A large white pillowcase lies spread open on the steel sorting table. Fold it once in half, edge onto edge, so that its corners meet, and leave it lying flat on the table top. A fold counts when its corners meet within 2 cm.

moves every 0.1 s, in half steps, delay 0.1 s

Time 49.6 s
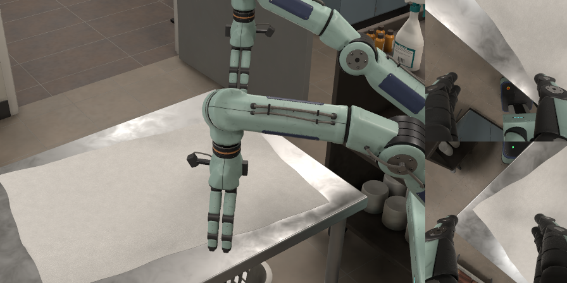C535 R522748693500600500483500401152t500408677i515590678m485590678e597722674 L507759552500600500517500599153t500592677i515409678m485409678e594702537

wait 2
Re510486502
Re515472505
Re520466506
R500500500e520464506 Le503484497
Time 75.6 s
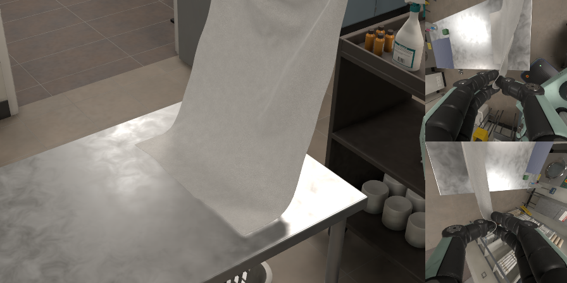C535 R514644713430570489444436446000t500486674i515498676m485501676e638636695 L574642625460591486574540554000t500509676i515497678m485498678e645624572

R511412500503502527500 L510408507508502523500
R511418500503502527500 L512416510507504529500
R511420500502504526500 L512420508509504533500
R511420503502504526500 L513424505510504534500
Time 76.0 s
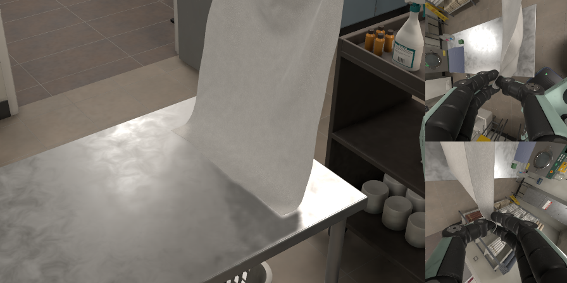C535 R516628713419558492455429446000t500486674i515498676m485501676e644634694 L576625626448585492569548555000t500509676i515497678m485498678e646625576

R511424503503502527500 L511424500511504533500
R508430500503502524500 L507428502511504533500
R501446499503502521500 L500438500510504529500
R489462494502502517500 L492452494508504523500
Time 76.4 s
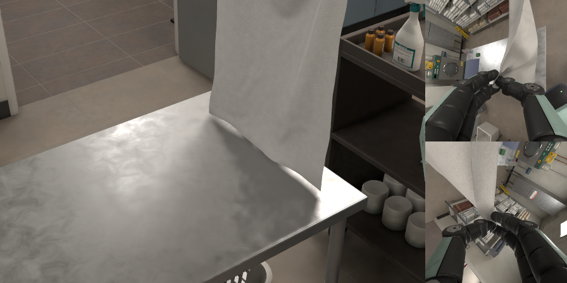C535 R518610714409541495468423445000t500486674i515498676m485501676e651631693 L577607627427569501556559558000t500509676i515497678m485498678e654623570

R472486482501502510500 L477478481504502510500
R457508471 L463506472499500499500
R445532464499500499500 L449530465495498486500
R441548460499500493500 L441548462492498480500
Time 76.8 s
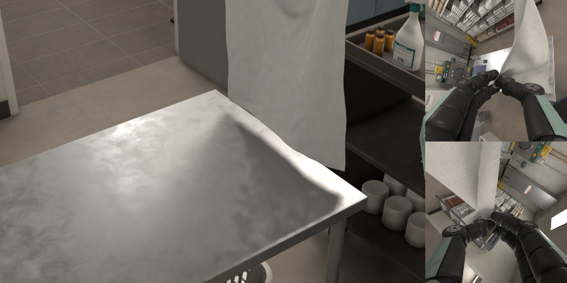C535 R511608709407536496472421445000t500486674i515498676m485501676e647631692 L572604622425566502554561558000t500509676i515497678m485498678e651622565

R437560458499498490500 L436560461491496476500
R435570456499498490500 L434566455490496471500
R432576456500500492500 L431572452491496470500
R431580455499500493500 L431578455491496473500
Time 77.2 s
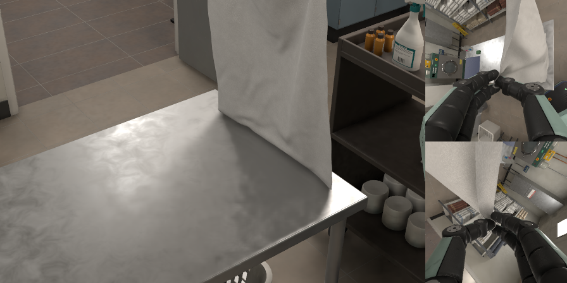C535 R498622701409542495467423445000t500486674i515498676m485501676e637635690 L558617614438579495564553556000t500509676i515497678m485498678e641623566

R433580451499500493500 L431580452491496476500
R435576451500500494500 L431580452491496478500
R434576452499500496500 L431578452494498481500
R434578455499498496500 L431578452495498483500
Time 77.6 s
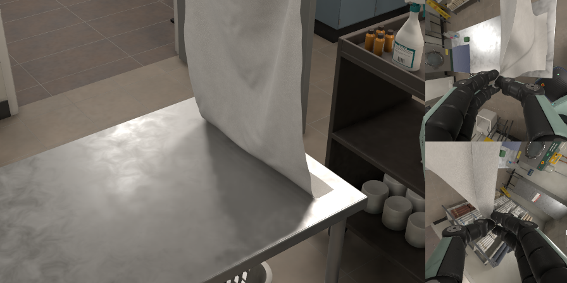C535 R483639690412547495464424446000t500486674i515498676m485501676e626639687 L544635604453588488571545554000t500509676i515497678m485498678e631625564

R437578455 L433578451494498484500
R438578451500500497500 L433576451495498486500
R438578454 L435574451496498487500
R435578456 L437576449496498487500
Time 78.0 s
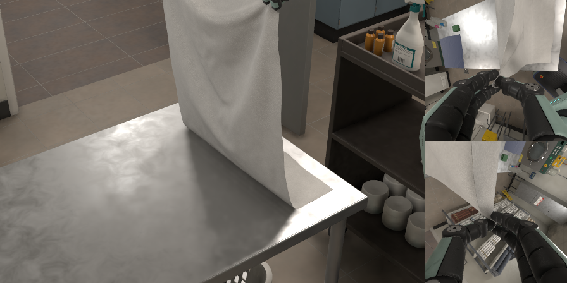C535 R470656681413549494462425446000t500486674i515498676m485501676e614646683 L529651593464592484575539554000t500509676i515497678m485498678e621628562

R434580458 L434578452496498490500
R435582456501500504500 L431580458497500494500m500517491
R435580454501500507500 L434582458499500496500
R435578451501502510500 L438578457
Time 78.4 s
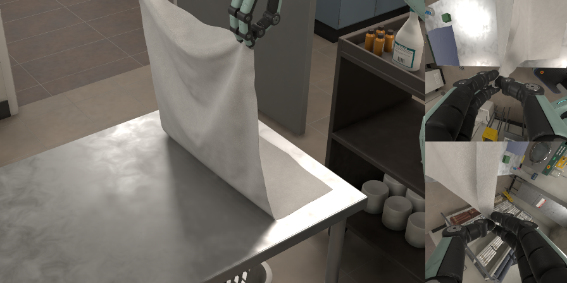C535 R457671673413549494462425446000t500486674i515498676m485501676e605652679 L517667585471594481577535554000t500509676i515497678m485498678e613631562

R439574455501502513500 L441576460
R445570458501502513500 L443574465
R455560466501502513500 L453564470
R461550473501502510500 L463552475
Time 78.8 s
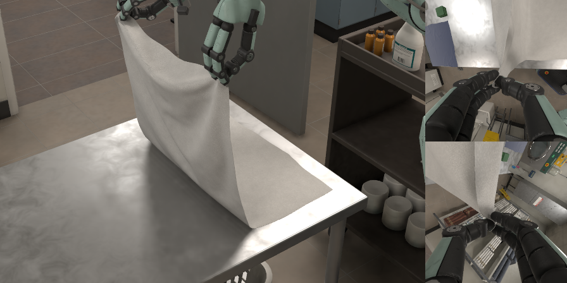C535 R443689662409541495468423445000t500486674i515498676m485501676e594664671 L503685575472594481577534554000t500509676i515497678m485498678e604635559

R479538484501500504500 L478540485
R499528499500498497500 L496534498
R523522516498498486500 L521526516
R543520531497498476500e515492540 L544520530
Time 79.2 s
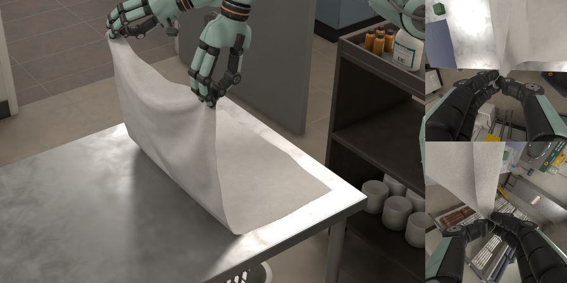C535 R439697660409541495468423445000t500486674i515498676m485501676e592666670 L499694573472594481577534554000t500509676i515497678m485498678e604635557

R555518542497496470500 L558520542
R562524549496496466500 L565528549
R563532551494496464500 L566538551
R563540548496494463500 L566546548
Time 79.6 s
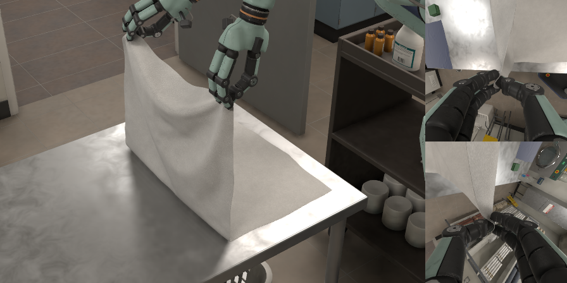C535 R451702669420559492453429447000t500486674i515498676m485501676e596664680 L511700582471594481577535554000t500509676i515497678m485498678e613630557

R563546548496494463500 L566552545
R563554548496496466500 L566560545
R562560549496496466500 L562566543
R558562547496496469500 L558570542
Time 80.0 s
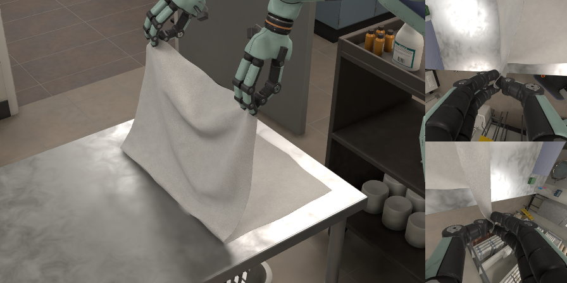C535 R465713679437577488439441447000t500486674i515498676m485501676e598666686 L525712591471594481577535554000t500509676i515497678m485498678e619627559

R554564543496496469500 L556572540
R549568542497496470500 L559572540
R545562537497496473500 L558566536
R545556534497496476500 L551560532
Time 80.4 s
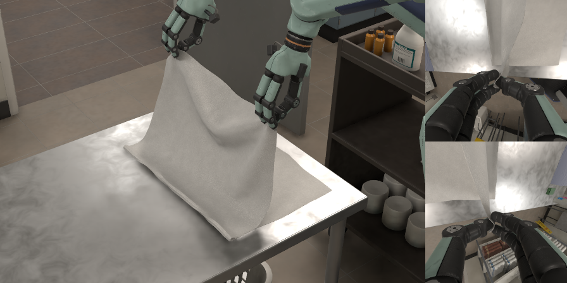C535 R476727688455588484429453447000t500486674i515498676m485500676e596671690 L538727600471594481577535554000t500509676i515497678m485498678e623627563

R540544528497498479500 L541550527
R530536524498498483500 L533538521
R519524515499498490500 L519522512
R508510506 L508510503
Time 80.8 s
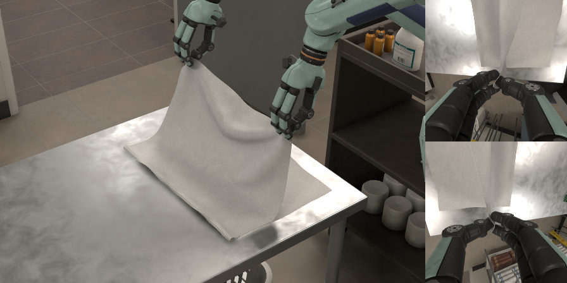C535 R484736694467592481425462446000t500486674i515498675m485500676e595675692 L546737605471594481577535554000t500509676i515497678m485498678e624628567

hold
hold
hold
hold
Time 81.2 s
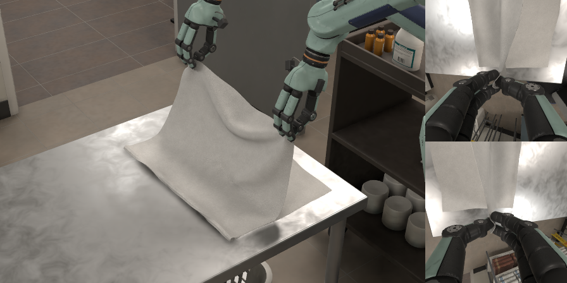C535 R485736694468593481425462446000t500486674i515498675m485500676e595675692 L546738605471594481577534554000t500509676i515497678m485498678e624628567

L500498500
hold
hold
hold
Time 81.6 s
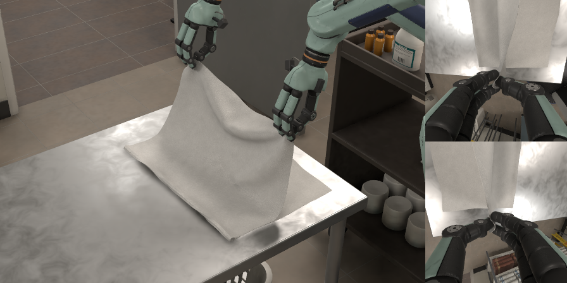C535 R485736694468593481425462446000t500486674i515498675m485500676e595675692 L546737605471594481577534554000t500509676i515497678m485498678e624628567

hold
hold
hold
hold
L500500500
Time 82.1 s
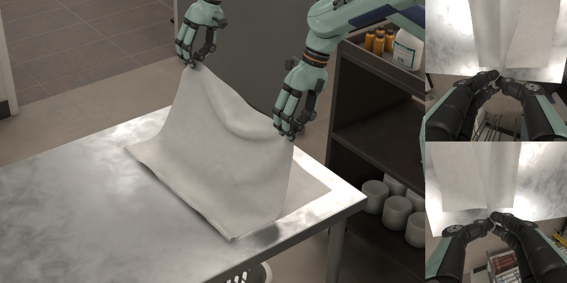C535 R485736694468593481425462446000t500486674i515498675m485500676e595675692 L546737605471594481577534554000t500509676i515497678m485498678e624628567

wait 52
Rt500518492
hold
hold
hold
hold
Ri500487493
Rm500484492
hold
hold
hold
hold
hold
hold
hold
hold
hold
hold
hold
hold
hold
hold
hold
hold
hold
hold
hold
hold
hold
hold
hold
hold
R490488493501502504500 L492488491
R479474484501502510500 L478472482
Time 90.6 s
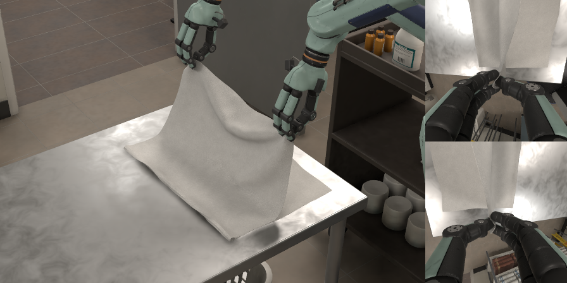C535 R485736694468593481425462446000t500486674i515498676m485501677e595675692 L546737606471594481577534554000t500509676i515497678m485498678e624628567

R469458472504502516500 L464456473
R462450467505502520500 L455444469499500499500
R452444466503504524500 L449434465
R446442465503504527500 L444430460
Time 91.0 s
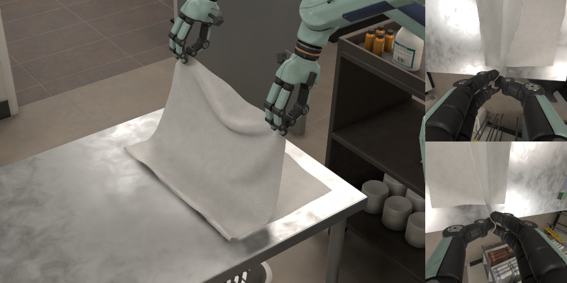C535 R477727688456588484429455446000t500486674i515498676m485501677e596670688 L538727600472594481577534554000t500509676i515497678m485498678e622627562

R443440462505504528500t500518491 L442428458
R444438457503504530500 L439428458
R446440457504504531500 L438430462
R446442457504504531500 L436432464
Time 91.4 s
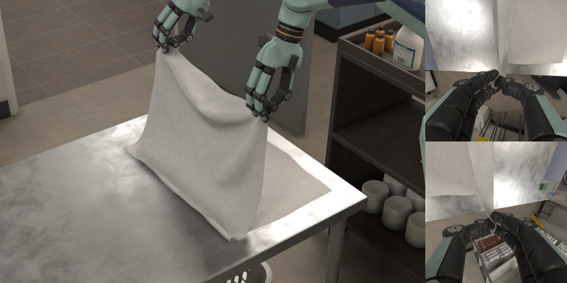C535 R466716681441580487436444447000t500486674i515498676m485501677e595668684 L527714592472594481577534554000t500509676i515497678m485498678e619628558

R444450454504504531500 L438438459
R440456450504504534500 L435446454
R437464449504504534500 L433460451499498499500
R438470451504504534500 L431472455
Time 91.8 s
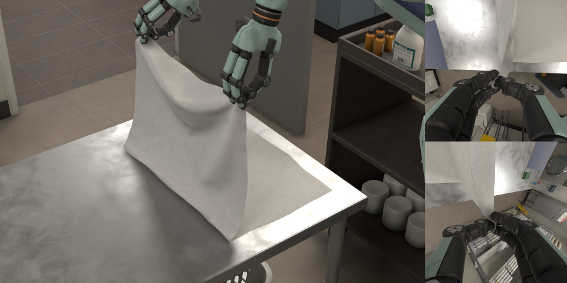C535 R452703670422563492450432446000t500486674i515498676m485501677e594666677 L512699582472594481577534554000t500509676i515497678m485498678e610632558

R441478457503504533500 L431484461
R448486461503502530500 L433492463
R456496467505502526500 L442504467
R466506475503502521500 L447516470
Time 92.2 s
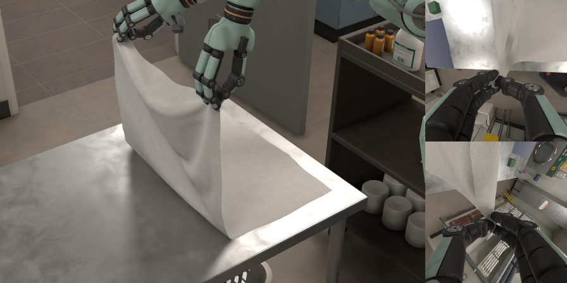C535 R441699662412547495463424446000t500486674i515498676m485501677e591668672 L499696575473594480577533554000t500509676i515497678m485498678e601637559

R477512484501502513500 L461524476
R488512492 L478524482
R505510506500500497500 L501520499
R522506521499500487500 L522516512
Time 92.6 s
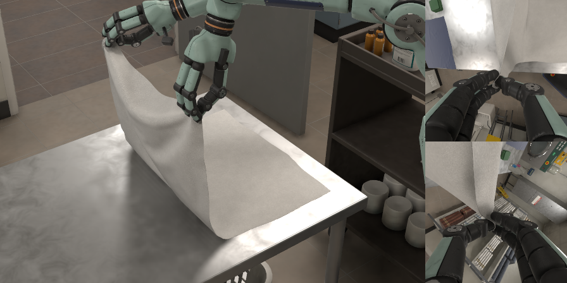C535 R435701658408538496470422445000t500486674i515498676m485501677e588672667 L491701569473594480577533554000t500509676i515497678m485498678e595642559

R540508534498498477500 L543518526
R549514542497496470500 L557522535
R556524543496496466500 L564526539
R561528542496496466500 L565532544
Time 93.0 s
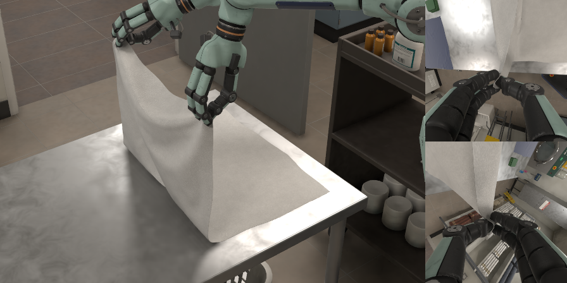C535 R443704664414551495460426446000t500486674i515498676m485501677e591669673 L498705574473594480577534554000t500509676i515497678m485498678e601637558

R561534542496494466500 L566538548
R561538545496496466500 L569542551
R556544543494496467500 L572544551
R554546540495496472500 L569544545
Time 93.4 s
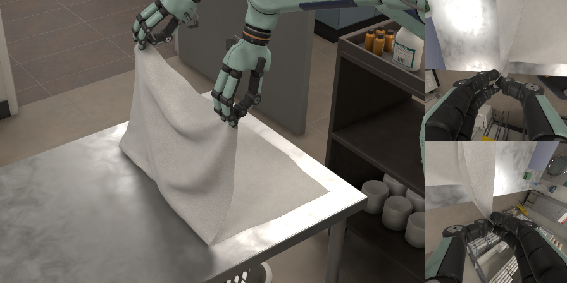C535 R456711673429569491445436447000t500486674i515498676m485501677e594668680 L512713584472594480577534554000t500509676i515497678m485498678e610632559

R547546536495496474500 L562542541
R541542530498498477500 L552540536
R530534524498498483500 L541532530
R521524516499498487500 L530522521
